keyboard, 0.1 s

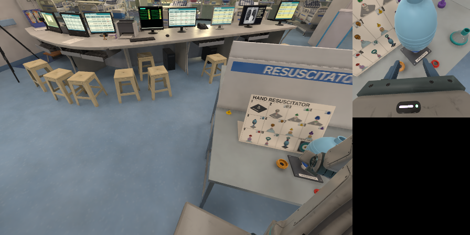R 596 569 300, 53 73 43, 62 1 -79, 62. Base. Camera 735, 0 69 72, 100 0 0

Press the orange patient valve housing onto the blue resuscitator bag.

> a10 f17 w10
